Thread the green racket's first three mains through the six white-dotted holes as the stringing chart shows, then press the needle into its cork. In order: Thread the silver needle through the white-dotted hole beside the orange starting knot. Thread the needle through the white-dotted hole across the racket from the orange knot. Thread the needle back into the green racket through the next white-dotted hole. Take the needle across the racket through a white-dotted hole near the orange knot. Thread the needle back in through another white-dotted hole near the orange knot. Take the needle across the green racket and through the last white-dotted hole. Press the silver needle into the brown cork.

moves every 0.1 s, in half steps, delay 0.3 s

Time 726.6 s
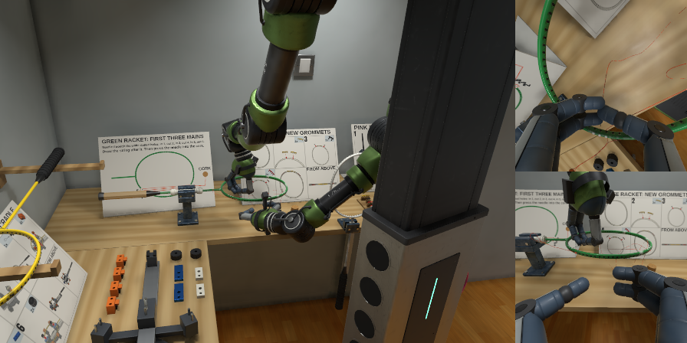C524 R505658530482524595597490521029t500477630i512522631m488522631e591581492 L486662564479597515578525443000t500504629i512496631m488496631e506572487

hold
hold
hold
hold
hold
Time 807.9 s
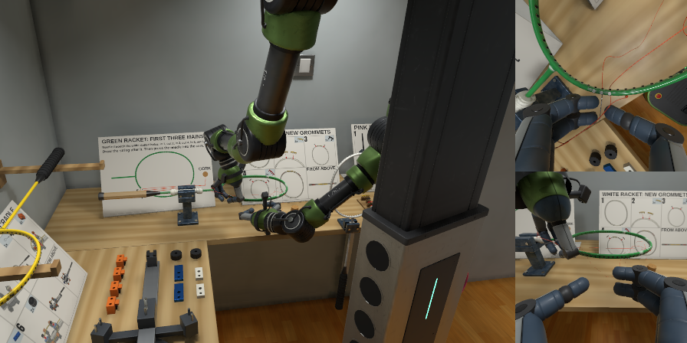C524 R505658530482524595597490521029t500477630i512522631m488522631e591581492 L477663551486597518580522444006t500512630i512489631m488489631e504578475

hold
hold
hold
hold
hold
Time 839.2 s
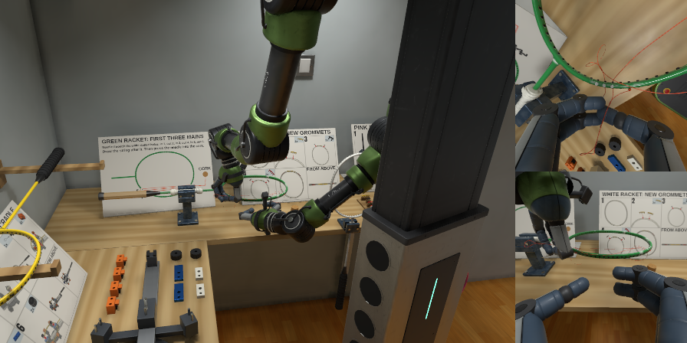C524 R505658530482524595597490521029t500477630i512522631m488522631e591581492 L475662549477596516578528444000t500504628i512497630m488497630e506579473

L465488451504514507500t500498499
L462488450504518507500t500497498i500503498m500503498
L460486450506522507500
L460484450506526507500
L460482450506530507500
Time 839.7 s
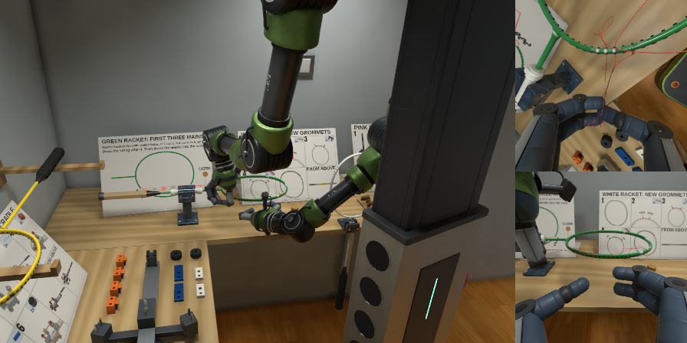C524 R505658530482524595597490521029t500477630i512522631m488522631e591581492 L469660541475595520573532439000t500504629i512496631m488496631e507581465

L463480452505532505500
L462478450505532505500
L464478449505532505500
L465478451505530505500
L468482457503526505500
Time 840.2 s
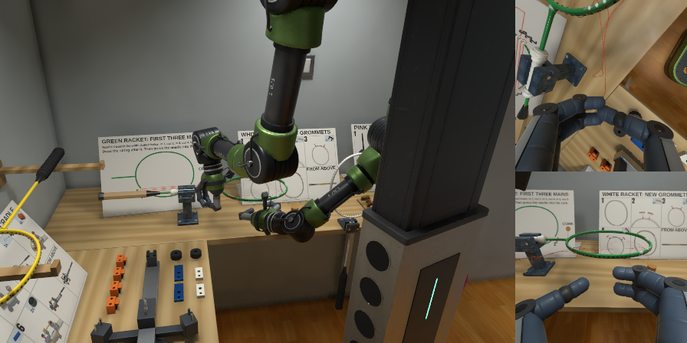C524 R504658530482524595597490521029t500477630i512522631m488522631e591581492 L461657532477593529559537428000t500504629i512496631m488496631e510583457

L474486463503520503500
L485490475
hold
hold
hold
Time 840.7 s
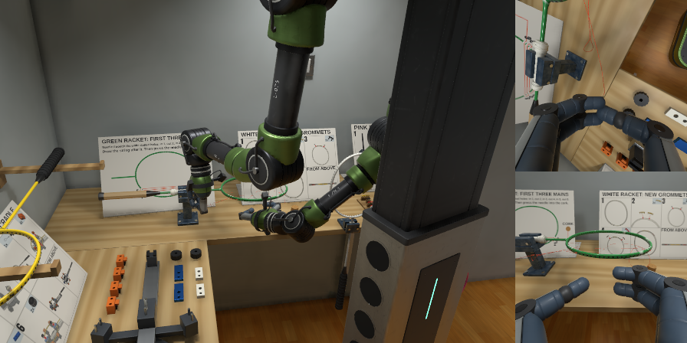C524 R504658530482524595597490521029t500477630i512522631m488522631e591581492 L455654523480591536544541420000t500504628i512496631m488496631e512584451

L502498499t500498499
hold
hold
hold
hold
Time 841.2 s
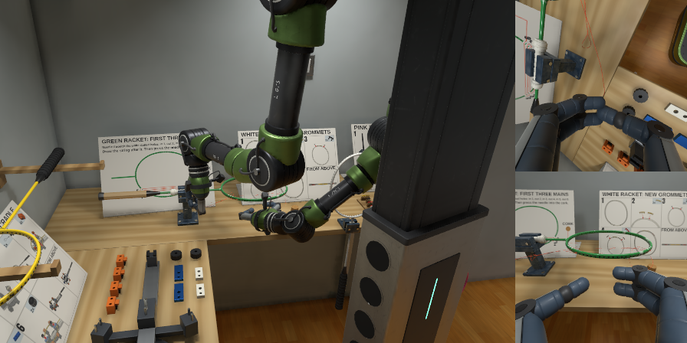C524 R504658530482524595597490521029t500477630i512522631m488522631e591581492 L454653522481591536543541420000t500504628i512496631m488496631e512584450

hold
hold
hold
hold
hold
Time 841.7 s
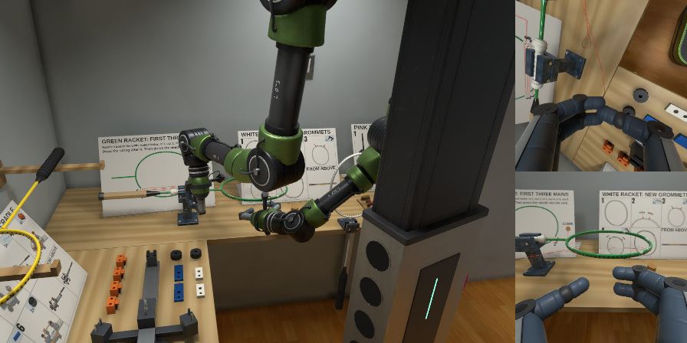C524 R504658530482524595597490521029t500477630i512522631m488522631e591581492 L454653522481591536543541420000t500504629i512496631m488496631e512584450

hold
hold
hold
hold
hold
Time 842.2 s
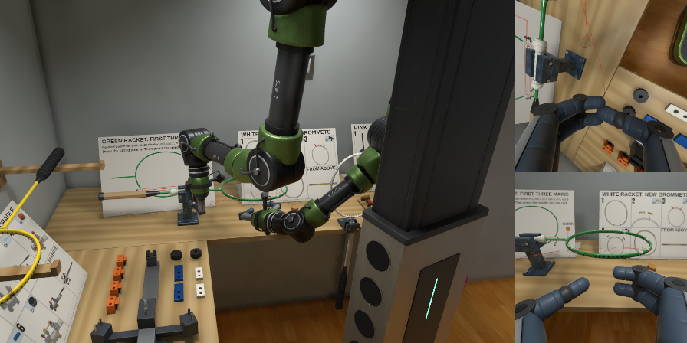C524 R504658530482524595597490521029t500477630i512522631m488522631e591581492 L454653522481591536543541420000t500504629i512496631m488496631e512584450

hold
hold
hold
hold
hold
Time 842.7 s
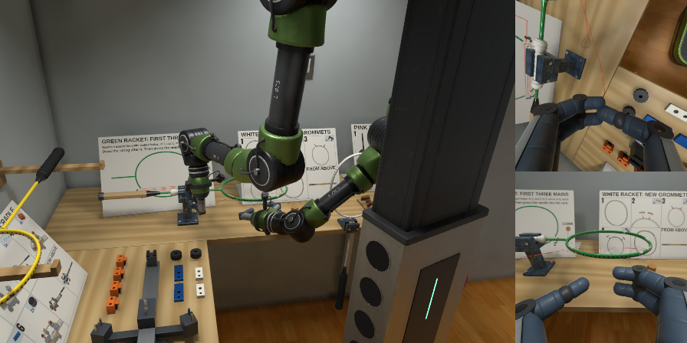C524 R504658530482524595597490521029t500477630i512522631m488522631e591581492 L454653522481591536543541420000t500504629i512496631m488496631e512584450

hold
hold
hold
hold
hold
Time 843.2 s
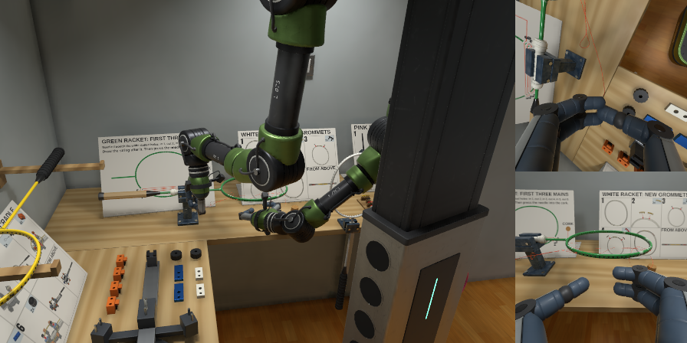C524 R504658530482524595597490521029t500477630i512522631m488522631e591581492 L454653522481591536543541420000t500504629i512496631m488496631e512584450

hold
hold
hold
hold
hold
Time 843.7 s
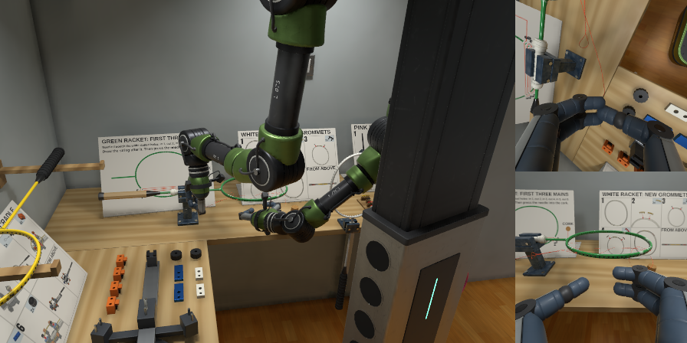C524 R504658530482524595597490521029t500477630i512522631m488522631e591581492 L454653522481591536543541420000t500504629i512496631m488496631e512584450

hold
hold
hold
hold
hold
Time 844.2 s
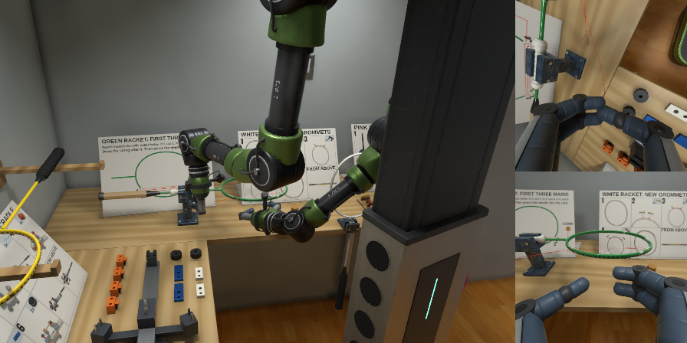C524 R504658530482524595597490521029t500477630i512522631m488522631e591581492 L454653522481591536543541420000t500504629i512496631m488496631e512584450

hold
hold
hold
hold
hold
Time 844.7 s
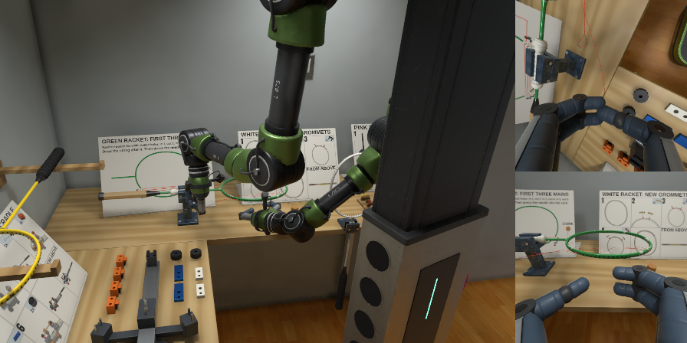C524 R504658530482524595597490521029t500477630i512522631m488522631e591581492 L454653522481591536543541420000t500504629i512496631m488496631e512584450

hold
hold
hold
hold
hold
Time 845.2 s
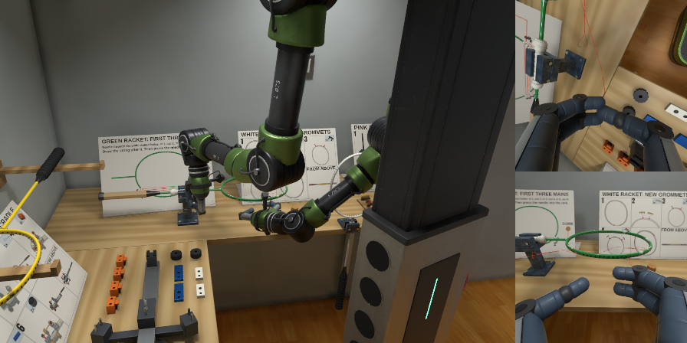C524 R504658530482524595597490521029t500477630i512522631m488522631e591581492 L454653522481591536543541420000t500504629i512496631m488496631e512584450

hold
hold
hold
hold
hold
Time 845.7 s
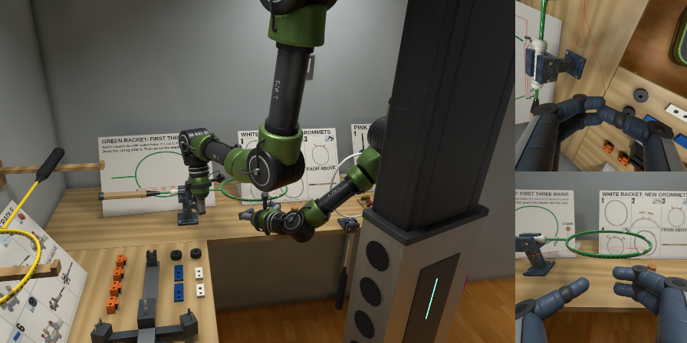C524 R504658530482524595597490521029t500477630i512522631m488522631e591581492 L454653522481591536543541420000t500504629i512496631m488496631e512584450

hold
hold
hold
hold
hold
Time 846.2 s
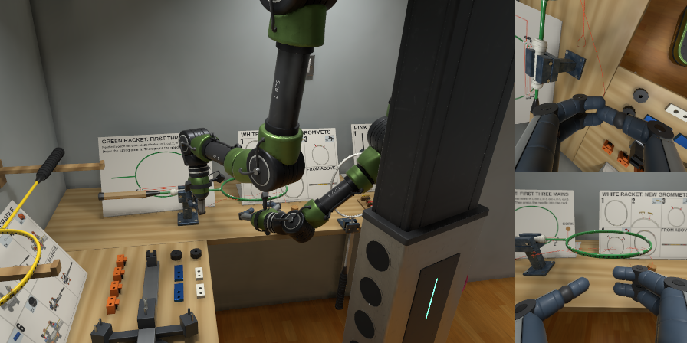C524 R504658530482524595597490521029t500477630i512522631m488522631e591581492 L454653522481591536543541420000t500504629i512496631m488496631e512584450

hold
hold
hold
hold
hold
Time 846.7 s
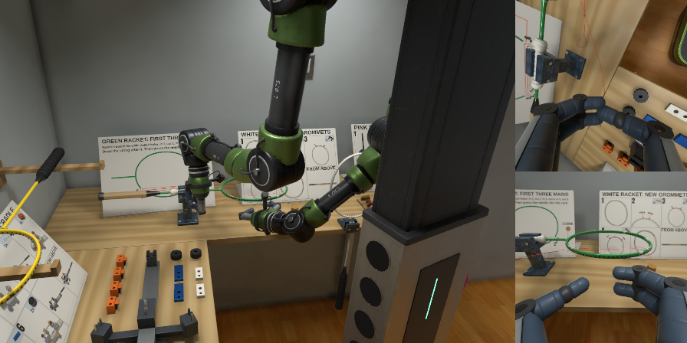C524 R504658530482524595597490521029t500477630i512522631m488522631e591581492 L454653522481591536543541420000t500504629i512496631m488496631e512584450

hold
hold
hold
hold
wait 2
L498496494501502502500
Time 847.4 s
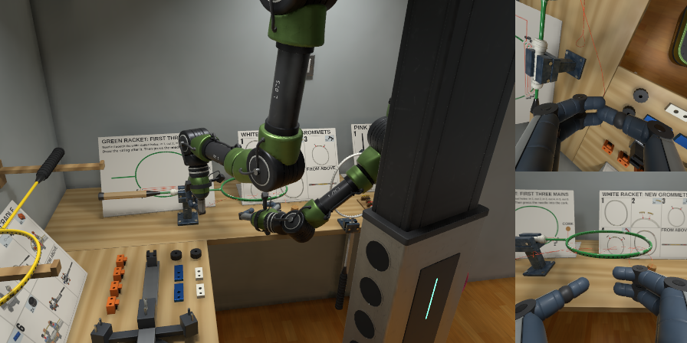C524 R504658530482524595597490521029t500477630i512522631m488522631e591581492 L454653522481591536543541420000t500504629i512496631m488496631e512584450

L493494487501504502500
L486490479502508501500
L480488472502510501500
L477486467502512501500
L476486465502512501500
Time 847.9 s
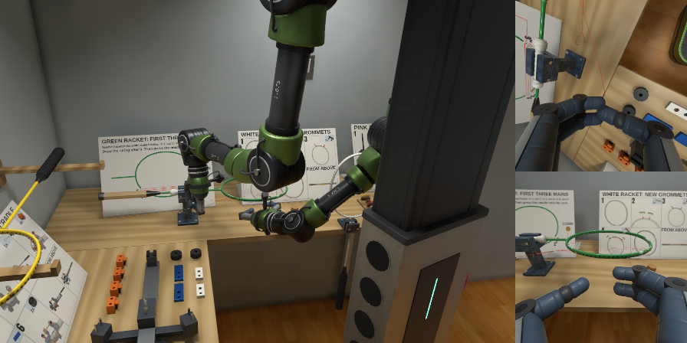C524 R504658530482524595597490521029t500477630i512522631m488522631e591581492 L454653521481591537542541419000t500504629i512496631m488496631e513584449

L476486463502512501500
L478488464502510501500
L476488465502510501500
L477488467501510502500
L480488470501510502500
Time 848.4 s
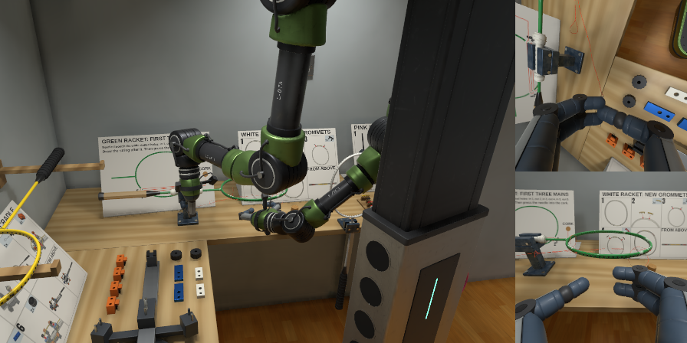C524 R504658530482524595597490521029t500477630i512522631m488522631e591581492 L449651516483590539536543417000t500504629i512496631m488496631e514584447

L483488475
L492492484501504502500
hold
hold
hold
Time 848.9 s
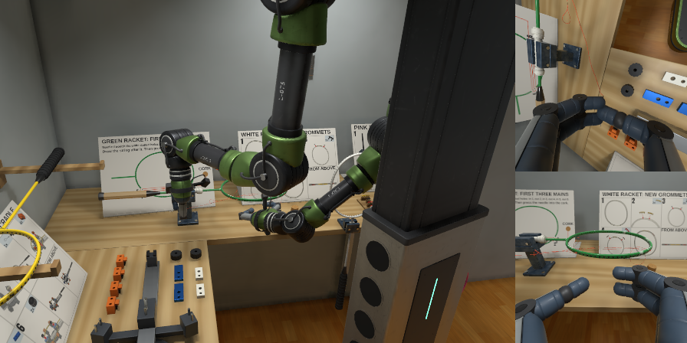C524 R504658530482524595597490521029t500477630i512522631m488522631e591581492 L445649510485590542530544415000t500504629i512496631m488496631e514584446

L502498499
hold
hold
hold
hold
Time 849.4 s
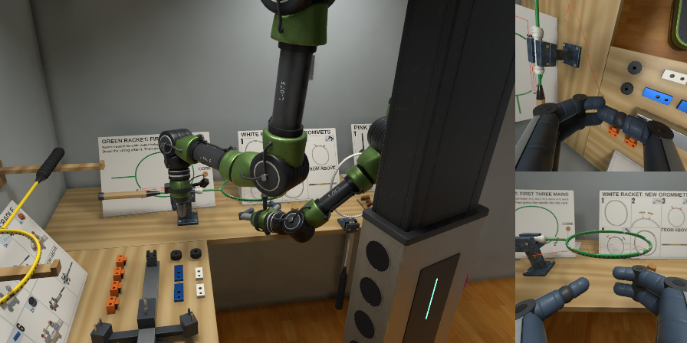C524 R504658530482524595597490521029t500477630i512522631m488522631e591581492 L444648509485590542529544415000t500504629i512496631m488496631e515584446

hold
hold
hold
hold
hold
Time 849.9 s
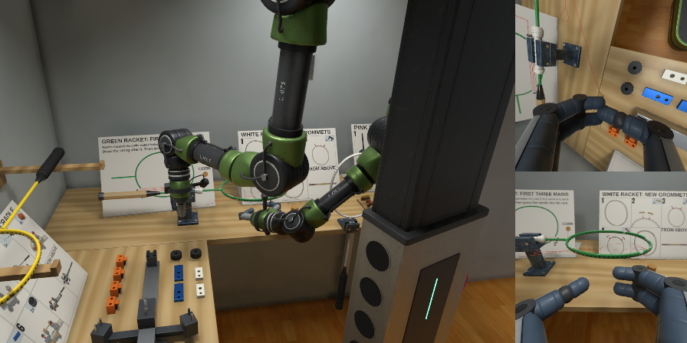C524 R504658530482524595597490521029t500477630i512522631m488522631e591581492 L444648509485590542529544415000t500504629i512496631m488496631e514584446

hold
hold
hold
hold
hold
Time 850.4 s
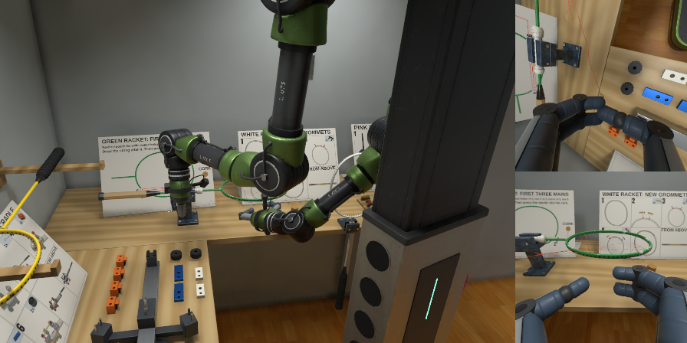C524 R504658530482524595597490521029t500477630i512522631m488522631e591581492 L444648509485590542529544415000t500504629i512496631m488496631e514584446

hold
hold
hold
hold
hold
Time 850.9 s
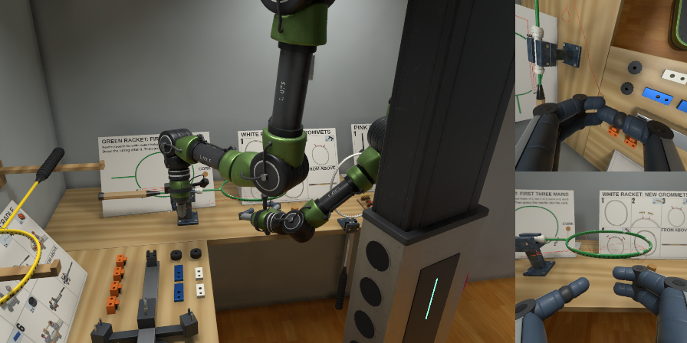C524 R504658530482524595597490521029t500477630i512522631m488522631e591581492 L444648509485590542529544415000t500504629i512496631m488496631e514584446

hold
hold
hold
hold
L496496493502502499500
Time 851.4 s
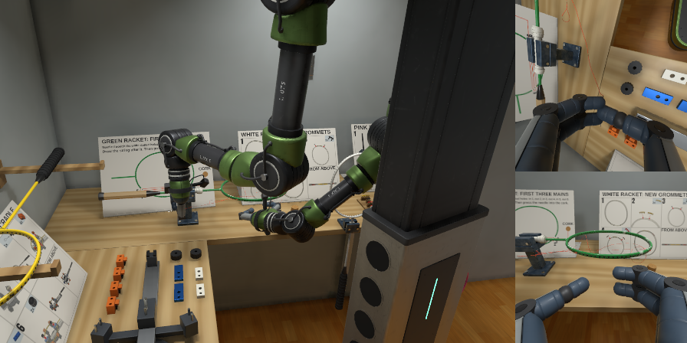C524 R504658530482524595597490521029t500477630i512522631m488522631e591581492 L444648509485590542529544415000t500504629i512496631m488496631e514584446

L490492486502504499500
L483488475502508499500
L479486468502510501500
L476484463502510501500
L472482458502510501500
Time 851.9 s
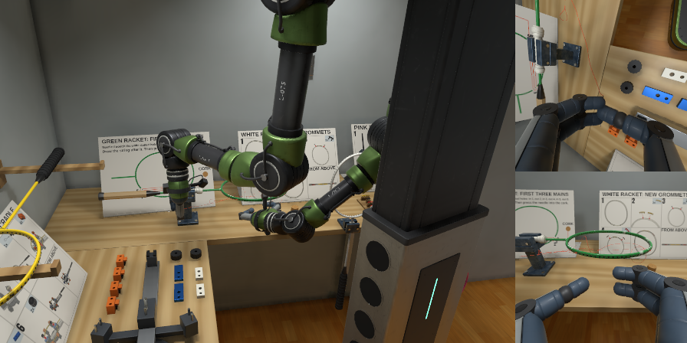C524 R504658530482524595597490521029t500477630i512522631m488522631e591581492 L444648508485589542529545415000t500504629i512496631m488496631e514584446

L470482456502508501500
L470482456501508502500
L472484458501508502500
L473484460
L475484459501506502500
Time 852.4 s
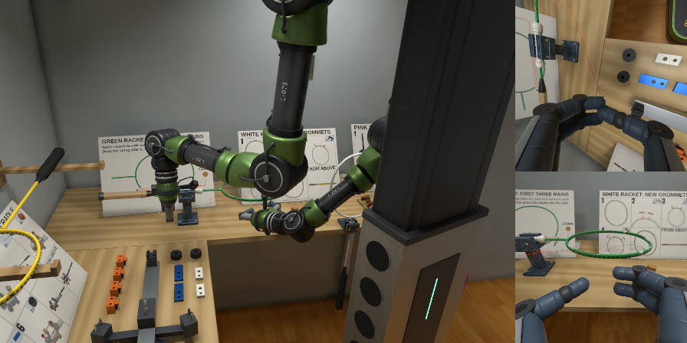C524 R504658530482524595597490521029t500477630i512522631m488522631e591581492 L438645500488589545523546414000t500504629i512496631m488496631e514584445

L475484461
L478486464500504500500
L482490472
L491492482500502500500
L497496488
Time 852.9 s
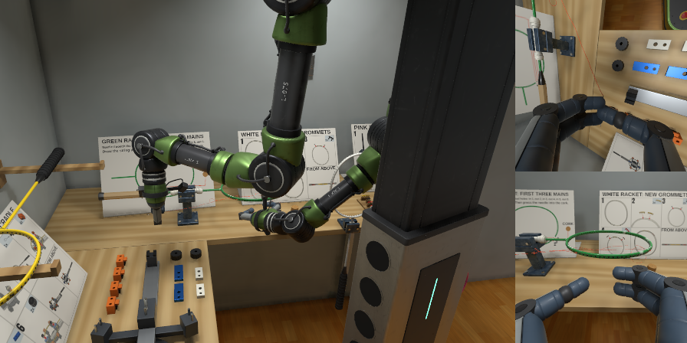C524 R504658530482524595597490521029t500477630i512522631m488522631e591581492 L432642493489588546519547414000t500504629i512496631m488496631e513584445

hold
hold
hold
hold
hold
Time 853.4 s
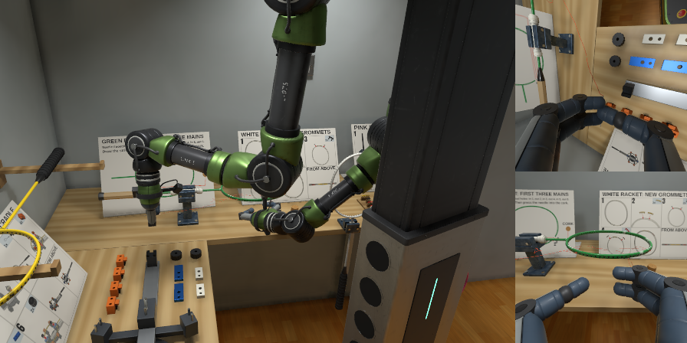C524 R504658530482524595597490521029t500477630i512522631m488522631e591581492 L430641490490588546518547414000t500504629i512496631m488496631e512584445

hold
hold
hold
hold
hold
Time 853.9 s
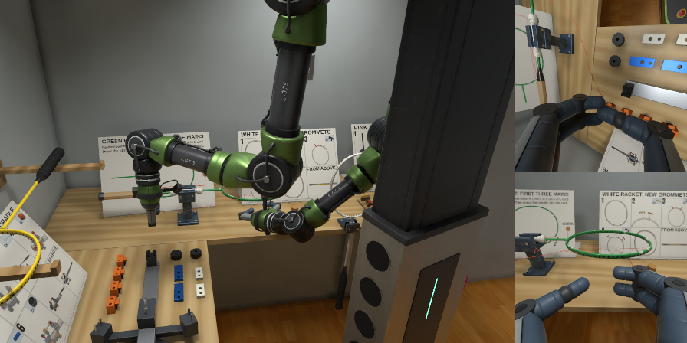C524 R504658530482524595597490521029t500477630i512522631m488522631e591581492 L430641489490588546518547413000t500504629i512496631m488496631e512584445

hold
hold
hold
hold
hold
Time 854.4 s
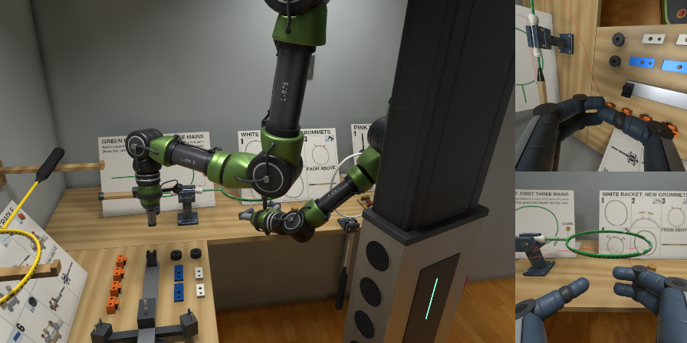C524 R504658530482524595597490521029t500477630i512522631m488522631e591581492 L430641489490588546518547413000t500504629i512496631m488496631e512584445

hold
hold
hold
hold
hold
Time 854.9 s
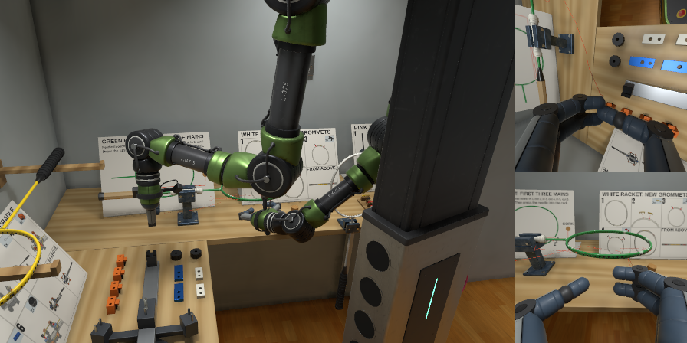C524 R504658530482524595597490521029t500477630i512522631m488522631e591581492 L430641490490588546518547413000t500504629i512496631m488496631e512584445

hold
hold
hold
hold
hold
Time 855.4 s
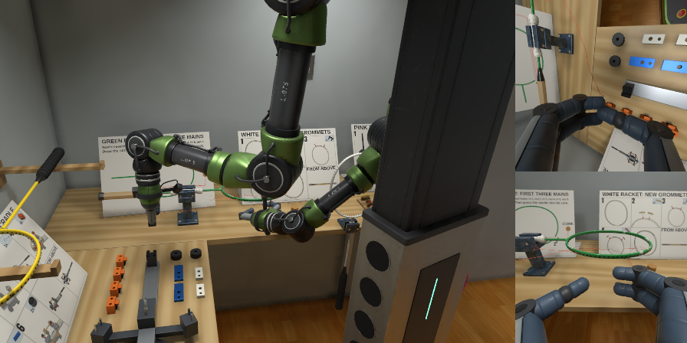C524 R504658530482524595597490521029t500477630i512522631m488522631e591581492 L430641489490588546518547413000t500504629i512496631m488496631e512584445

L497496495
L491494490
L483490482502502499500
L479488474
L477488469
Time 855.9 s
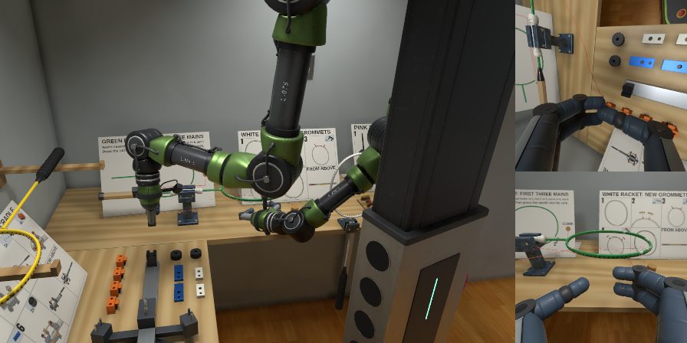C524 R504658530482524595597490521029t500477630i512522631m488522631e591581492 L430641489490588546518547413000t500504629i512496631m488496631e512584445

L479486466501502502500
L476486465
L474486465501502502500
L474488465500502500500
L474488465500502500500
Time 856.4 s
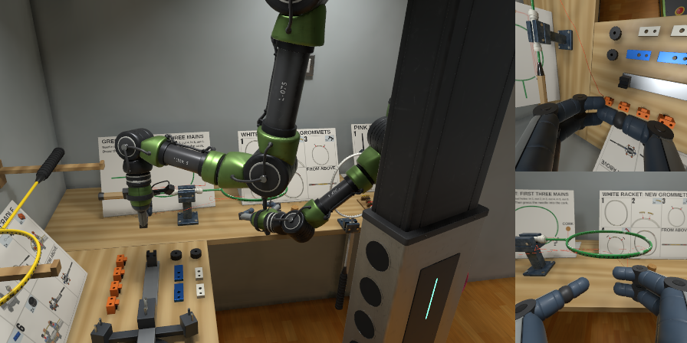C524 R504658530482524595597490521029t500477630i512522631m488522631e591581492 L426640485491588547517548414000t500504629i512496631m488496631e510584446

L474488465500502500500
L474486465
L476486465500502500500
L481488466500502500500
L484490469
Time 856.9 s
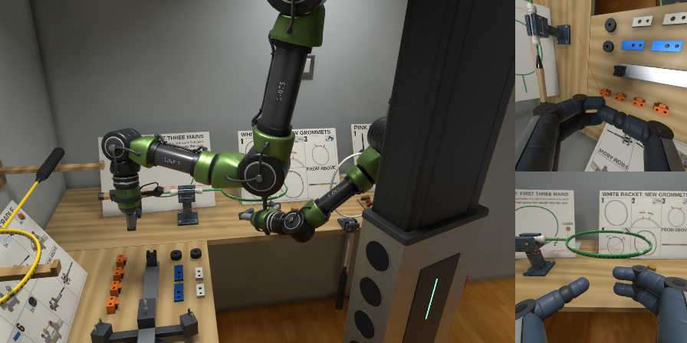C524 R504658530482524595597490521029t500477630i512522631m488522631e591581492 L420637478491588547516548414000t500504629i512496631m488496631e506584446

L485490475501502502500
L489492482
hold
hold
hold
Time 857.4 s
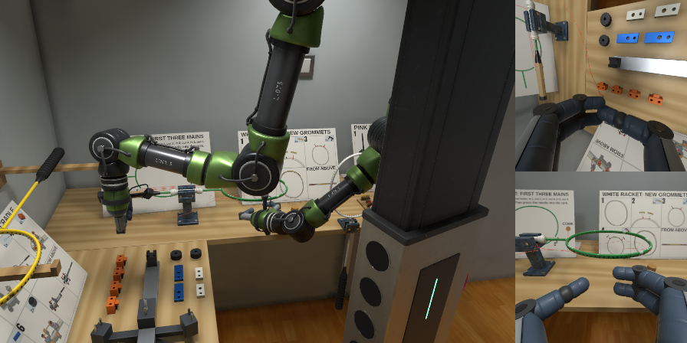C524 R504658530482524595597490521029t500477630i512522631m488522631e591581492 L416635472492588548514548414000t500504629i512496631m488496631e503583445

L504498499
hold
hold
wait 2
L504498501
hold
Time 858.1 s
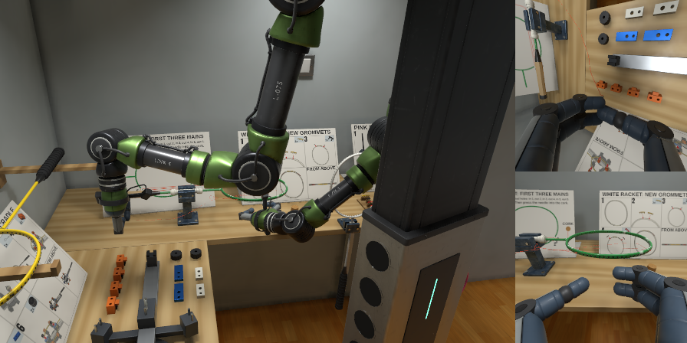C524 R504658530482524595597490521029t500477630i512522631m488522631e591581492 L416635471491588548514548414000t500504629i512496631m488496631e503583445

hold
hold
hold
hold
hold
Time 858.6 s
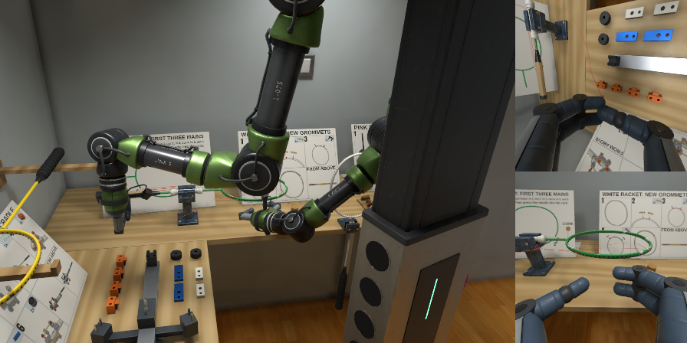C524 R504658530482524595597490521029t500477630i512522631m488522631e591581492 L416635471491588548514548414000t500504629i512496631m488496631e503583445

hold
hold
hold
hold
hold
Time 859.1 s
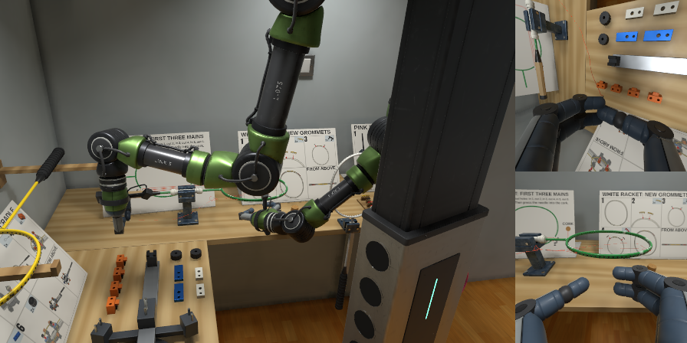C524 R504658530482524595597490521029t500477630i512522631m488522631e591581492 L416635471491588548514548414000t500504629i512496631m488496631e503583445

hold
hold
hold
hold
hold
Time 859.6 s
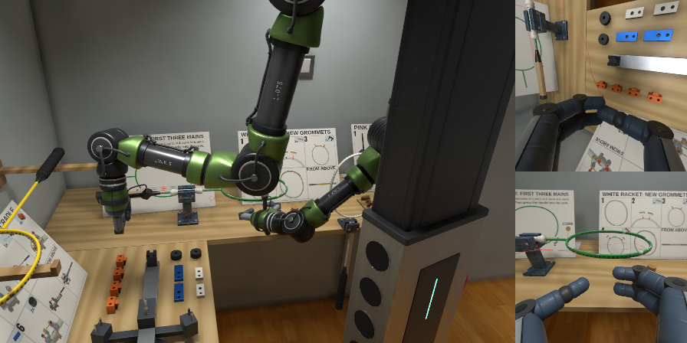C524 R504658530482524595597490521029t500477630i512522631m488522631e591581492 L416635471491588548514548414000t500504629i512496631m488496631e503583445

hold
hold
hold
hold
hold
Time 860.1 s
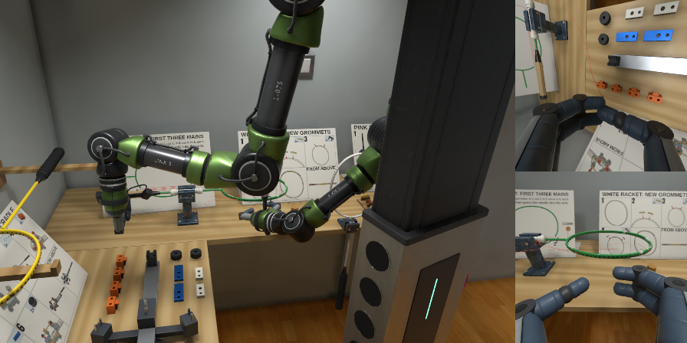C524 R504658530482524595597490521029t500477630i512522631m488522631e591581492 L416635471491588548514548414000t500504629i512496631m488496631e503583445

hold
hold
hold
hold
hold
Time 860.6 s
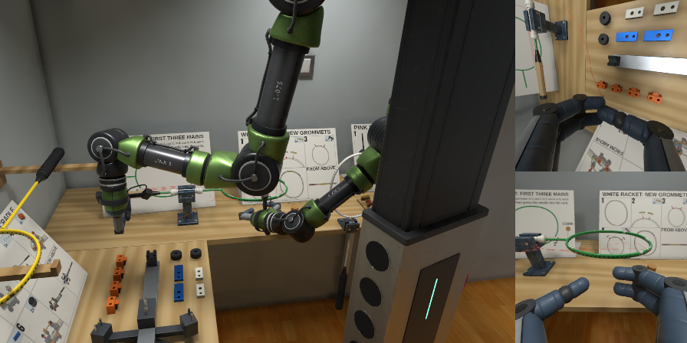C524 R504658530482524595597490521029t500477630i512522631m488522631e591581492 L416635471491588548514548414000t500504629i512496631m488496631e503583445

L501496496
L500496494
L497494490
L497494488
L495494487
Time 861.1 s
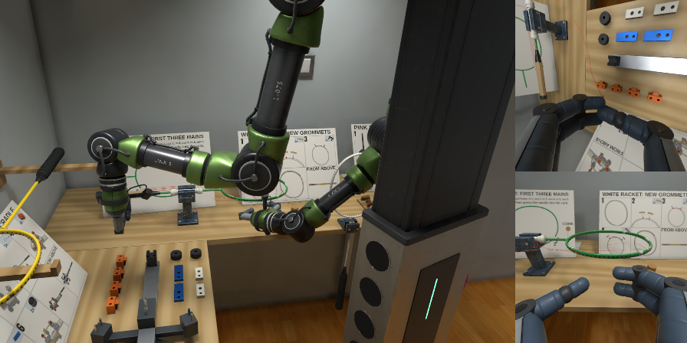C524 R504658530482524595597490521029t500477630i512522631m488522631e591581492 L416635471491588548514548414000t500504629i512496631m488496631e503583445

L495496487500502500500
L495496489
L495496489
L495494489
L495494489
